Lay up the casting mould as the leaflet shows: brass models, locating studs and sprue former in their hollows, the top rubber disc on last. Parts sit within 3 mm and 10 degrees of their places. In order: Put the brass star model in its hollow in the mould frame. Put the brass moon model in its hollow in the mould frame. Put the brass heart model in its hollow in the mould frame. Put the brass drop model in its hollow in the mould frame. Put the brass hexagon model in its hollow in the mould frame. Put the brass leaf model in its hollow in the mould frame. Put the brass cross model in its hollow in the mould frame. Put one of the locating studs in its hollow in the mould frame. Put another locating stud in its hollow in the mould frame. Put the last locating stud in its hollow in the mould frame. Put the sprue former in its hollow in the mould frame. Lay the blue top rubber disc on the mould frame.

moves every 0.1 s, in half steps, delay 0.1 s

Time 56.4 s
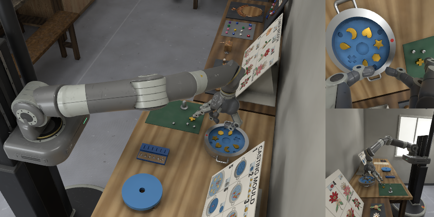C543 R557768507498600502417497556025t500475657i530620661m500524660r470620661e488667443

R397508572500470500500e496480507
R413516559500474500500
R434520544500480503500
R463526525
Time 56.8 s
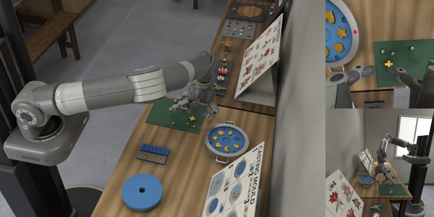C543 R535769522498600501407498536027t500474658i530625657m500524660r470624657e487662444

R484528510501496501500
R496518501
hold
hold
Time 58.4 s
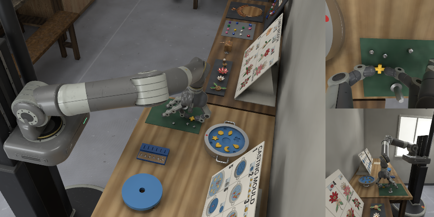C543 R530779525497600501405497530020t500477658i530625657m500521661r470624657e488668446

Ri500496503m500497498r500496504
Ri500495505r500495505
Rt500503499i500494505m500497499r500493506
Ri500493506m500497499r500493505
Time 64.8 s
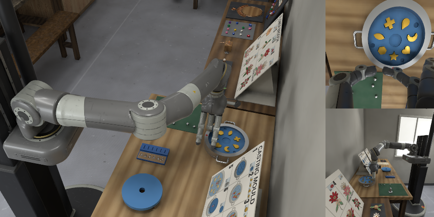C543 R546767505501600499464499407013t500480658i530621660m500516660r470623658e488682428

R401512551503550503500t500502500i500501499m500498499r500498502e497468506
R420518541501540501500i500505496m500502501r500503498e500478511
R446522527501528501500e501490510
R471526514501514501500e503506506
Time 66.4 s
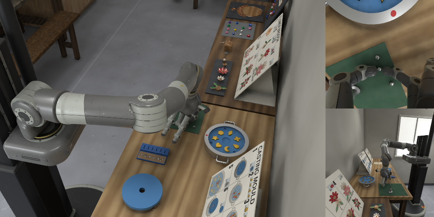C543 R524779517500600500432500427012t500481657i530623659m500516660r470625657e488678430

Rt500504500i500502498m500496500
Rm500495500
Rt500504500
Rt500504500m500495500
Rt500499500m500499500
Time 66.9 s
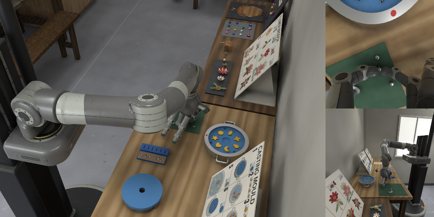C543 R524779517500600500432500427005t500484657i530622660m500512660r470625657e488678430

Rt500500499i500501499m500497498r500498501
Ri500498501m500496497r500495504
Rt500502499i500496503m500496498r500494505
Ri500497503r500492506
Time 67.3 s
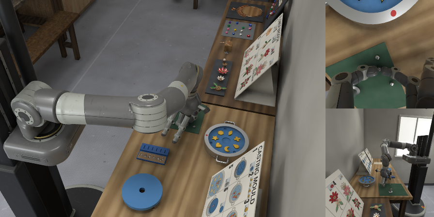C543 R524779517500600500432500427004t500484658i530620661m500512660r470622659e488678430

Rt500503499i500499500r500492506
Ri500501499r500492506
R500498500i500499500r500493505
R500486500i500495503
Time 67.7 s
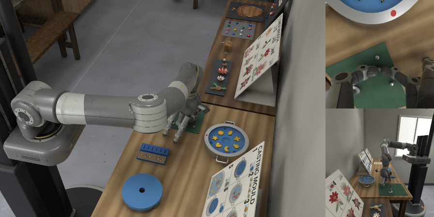C543 R524779517500600500432500427004t500484658i530615665m500512660r470614666e488678430

R503472500500502500500e497488497
R517460495499512501500i500494504r500498501e497482500
R534456486499522501500
R557458481500536500500
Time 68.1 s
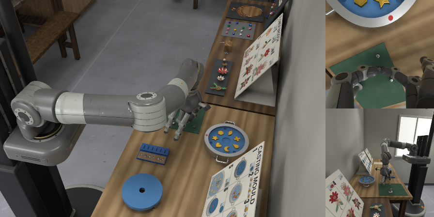C543 R526773516500600500429500430004t500484658i530610668m500512660r470609669e487675430

R577466476500550500500
R588476473500556500500e502492520
R588486470500556500500e505502523
R588494470500556500500e507510527
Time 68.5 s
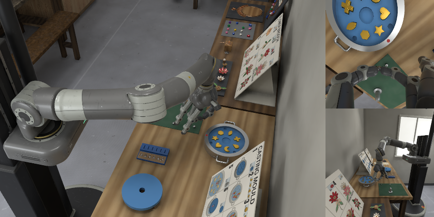C543 R542766511500600500409500458004t500484658i530608670m500512660r470608669e487671433

R585500473499554499500
R573512477499546499500
R555516483500534497500
R530520488500520497500
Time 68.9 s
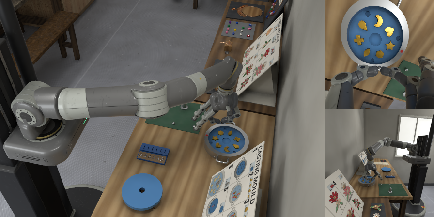C543 R560766505499600500400499497004t500484658i530608670m500512660r470608669e489674441

R510524496
R500516500
hold
hold
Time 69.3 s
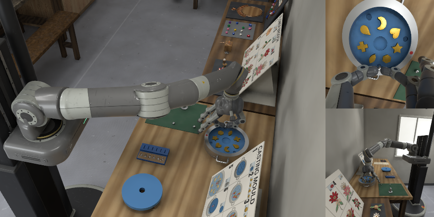C543 R564770504499600500400499506004t500484658i530608670m500512660r470608669e490677443

hold
R500506500
R500512500
R500514500
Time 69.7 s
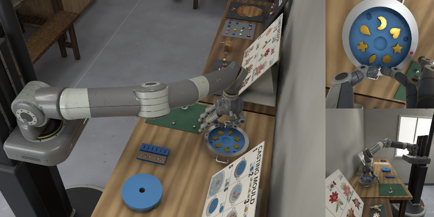C543 R564771504500600500400500506004t500484658i530608670m500512660r470608669e490677443

R500512500
R500508500
R500506500
hold
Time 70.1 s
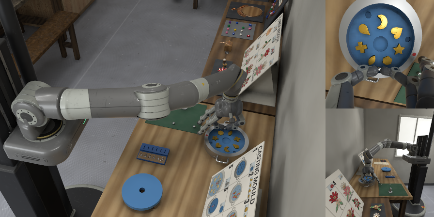C543 R564773504500600500400500506004t500484658i530608670m500512660r470608669e490678443

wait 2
Rt500501499m500498499
Rt500501500m500499500
Rt500498500m500502500
Rt500497500m500503500
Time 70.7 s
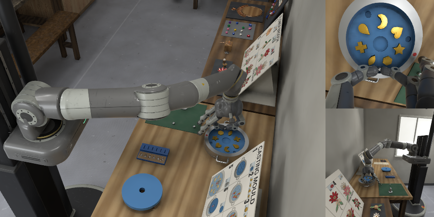C543 R564773504500600500400500506004t500484658i530608670m500512660r470608669e490678444

hold
hold
Rt500498500m500502500
hold
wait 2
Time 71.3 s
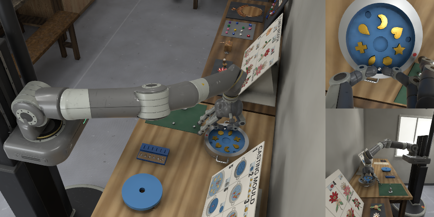C543 R564773504500600500400500506010t500481657i530608670m500515660r470608669e490678443

R500488500500502500500
R496476501500504500500t500498500
R476470507500514500500t500500501i500507495m500501500r500507495
R452474513500528500500i500512492r500512492e490460479
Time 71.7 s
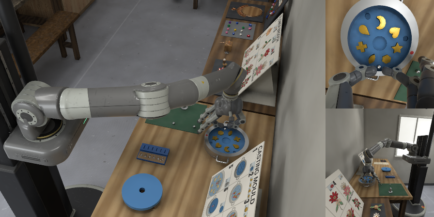C543 R563770504500600500400500509012t500480657i530608670m500515660r470608669e490677443

R430482520500542500500t500501500i500513490r500512491
R416490525501552501500t500501500i500510492r500510492
R409500527500556503500i500505496r500506495
R410508525500554503500e483448500
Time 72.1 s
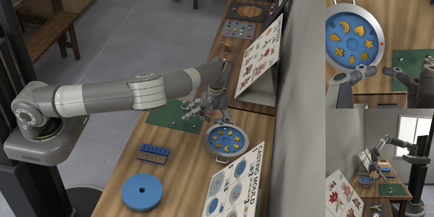C543 R547767509501600500409501542012t500481658i530619662m500516660r470621660e487665439

R425516523500546503500r500502498e489464505
R445522515500534503500i500503497r500501499e494480508
R469526508501518501500e501498510
R490524504e504510504
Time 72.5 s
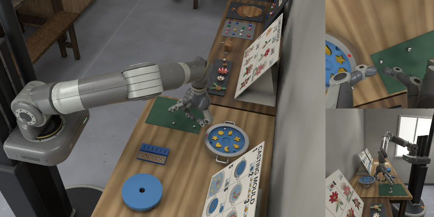C543 R532771513500600500426500568012t500481658i530624658m500516660r470624657e484656440

R497514500500500500500e504510501
R500504500
hold
R500500500
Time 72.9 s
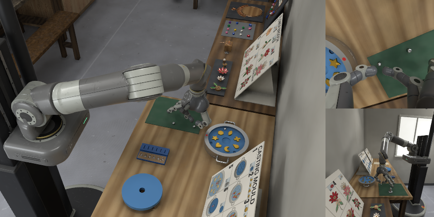C543 R532774513500600500427500568012t500481658i530625657m500516660r470625657e484657440

R500502500
R500510500
R500520500
R500524500
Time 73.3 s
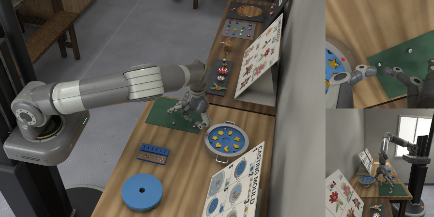C543 R532775513500600500427500568012t500481658i530625657m500516660r470625657e485658441

R500520500
hold
R501502499
Rt500504500m500496500
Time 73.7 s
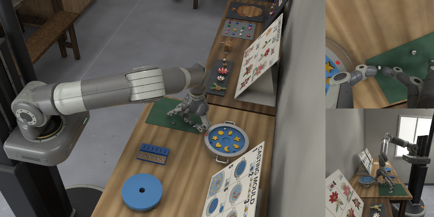C543 R532779513500600500427500568012t500481658i530625657m500516660r470625657e486660441

R500500500t500505500m500495500
Rt500505500m500495500
Rt500504500m500495500
Rt500500499m500499499
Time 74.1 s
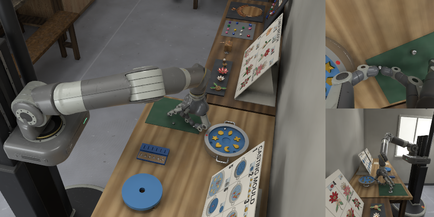C543 R532779513500600500427500568004t500485658i530625657m500513661r470625657e486660441

Rt500501498i500496503m500496497r500496504
Ri500493506r500493506
Rt500502499i500493506m500495498r500493506
Ri500493506m500496498r500494505
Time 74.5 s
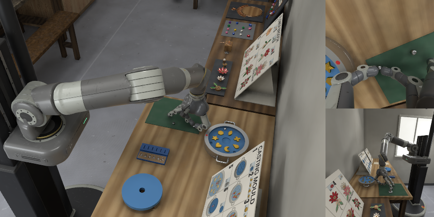C543 R532779513500600500427500568004t500484658i530620660m500512660r470620661e486660441

Ri500492506r500493505
Ri500493505
R500496500
R500486500i500496503r500495503
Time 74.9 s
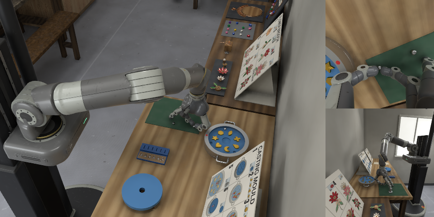C543 R532779513500600500427500568004t500484658i530612667m500512660r470613666e486660441

R501474496
R509460483500510500500
R518452466499522501500
R532456444499536501500e484474471
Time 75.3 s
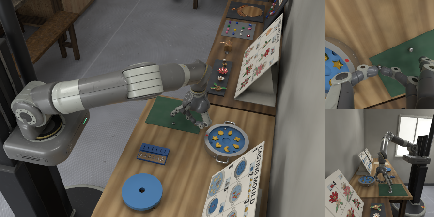C543 R533772511501600500431500572004t500484658i530609669m500512660r470609669e484656440

R541468427501548501500
R548482417501556501500
R547492419500556500500
R538502433500546500500
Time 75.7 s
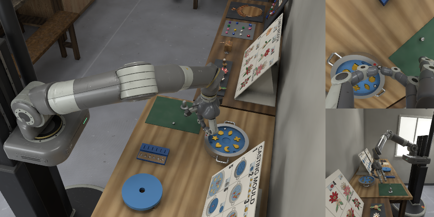C543 R542766495500600500462500593004t500484658i530609669m500512660r470609669e481651434

R528512448499534501500
R518520469497518500500
R506524492499506499500
R500516500
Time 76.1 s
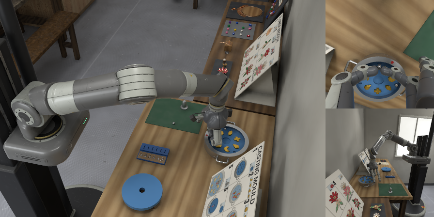C543 R548769486500600500483500599004t500484658i530609669m500512660r470609669e480651431

hold
hold
R500504500e502508493
R500512500e504512493
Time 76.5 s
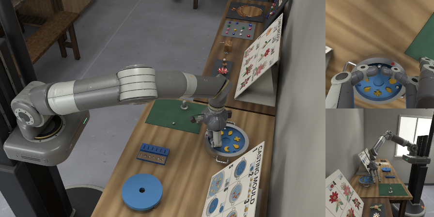C543 R548770486500600500483500599004t500484658i530609669m500512660r470609669e481652432

R499514499e503508497
R500512500
R500508500
R500506500
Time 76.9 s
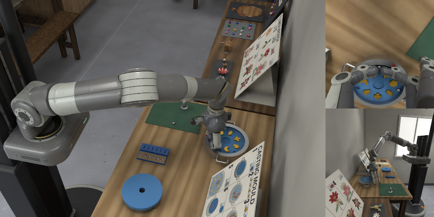C543 R548773486500600500483500599004t500484658i530609669m500512660r470609669e482655431

hold
hold
Rt500501499m500498499
Rt500500499m500500501
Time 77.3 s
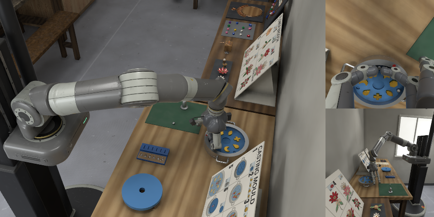C543 R548773486500600500483500599004t500484658i530609669m500512660r470609669e482655431

Rt500498500m500502500
Rt500497500m500503500
hold
hold
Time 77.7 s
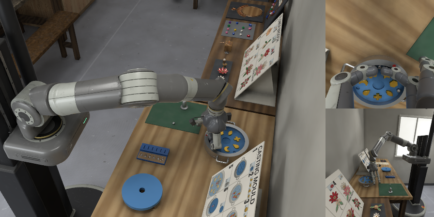C543 R548773486500600500483500599007t500483658i530609669m500513660r470609669e482655431

Rm500502500
hold
Rt500498501
hold
Rm500501501
Rt500498501
hold
R500494497t500498501
R499480499
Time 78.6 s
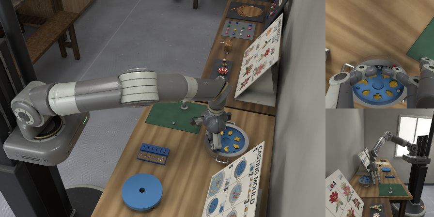C543 R548773486500600500483501598011t500481658i530609669m500515660r470609669e482655431

R491462508501496501500i500503498m500501500r500503498
R476448521501490501500t500501500i500509493r500509494
R454450539500478500500t500501499i500512491r500512491
R430464560500466500500i500511491r500511492
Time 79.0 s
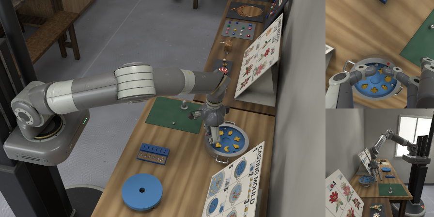C543 R544765489500600500477500597012t500480659i530614666m500516661r470614665e479650431

R415482573500460500500i500508494r500508494e490474513
R409496579500456500500t500501500e497486517
R411512578499456501500i500503498r500502498e502494526
R412524576499458501500e509504533
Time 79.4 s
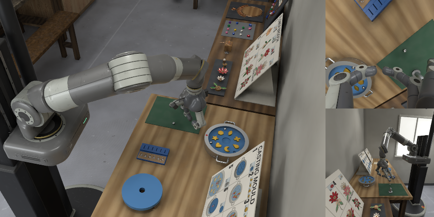C543 R525762505501600500448500585012t500481658i530624658m500516661r470624658e476643434

R422534566501462501500
R441540548501472501500i500501499r500503497
R464540529501484501500
R483536514501492501500
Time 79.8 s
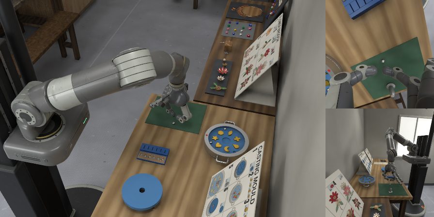C543 R510769518500600500428500570011t500481658i530623659m500516661r470622660e479645441

R496524501
R500510500r500504496
R500502500
R500500500
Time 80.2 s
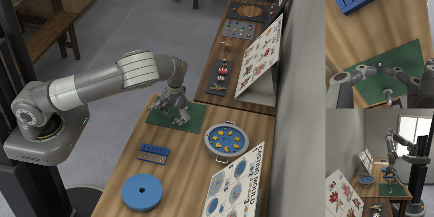C543 R509774519500600500427500568011t500481658i530623659m500516661r470622659e481648443

hold
R500506500
R500516503
R499522504e510518504
R499522501e508516503
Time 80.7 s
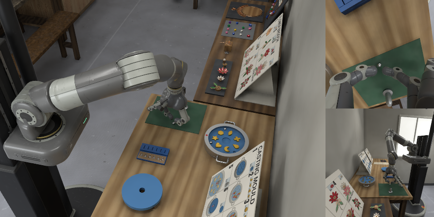C543 R509775519499600500427499568011t500481658i530623659m500516661r470622659e481649443

R500514500e504510501
R501506499e501504501
hold
hold
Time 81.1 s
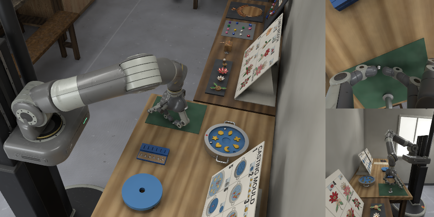C543 R509779519499600500427500568011t500481658i530623659m500516661r470622659e483651444

Rt500505500m500494500r500503497
hold
Rt500505500
Rt500504500m500494500r500503497
Rt500500499i500501499m500497498
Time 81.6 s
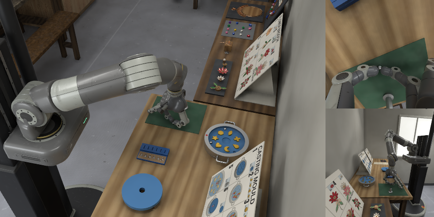C543 R509779519500600500427500568004t500485658i530623659m500512661r470621660e483651444

Rt500501498i500498502m500495497r500499500
Ri500496504r500498502
Ri500495504m500497497r500497502
Ri500495504r500499501
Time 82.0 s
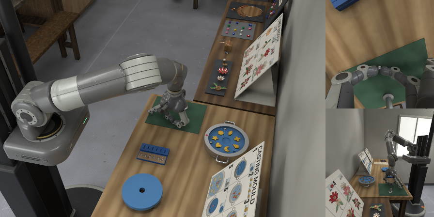C543 R509779519500600500427500568004t500484659i530621660m500511661r470617663e483651444

hold
Ri500496503r500501499
R500492500
R500478500
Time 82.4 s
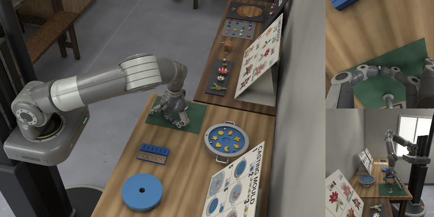C543 R509779519500600500427500568004t500484658i530616664m500512660r470615665e483651444

R510466490500494500500i500497502m500497499r500498501
R527460476500484500500r500496502e492494469
R552462461500472500500e495508455
R572468445500462500500i500497502r500495503e498520446
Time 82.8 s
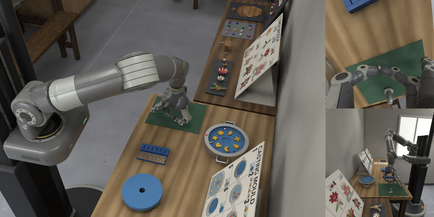C543 R512772517500600500423500564004t500484658i530613667m500512660r470613666e481649440

R583476436500456500500e501532443
R588482432500452500500e504540449
R588488432500452500500e504544455
R588492432499454499500e506546466
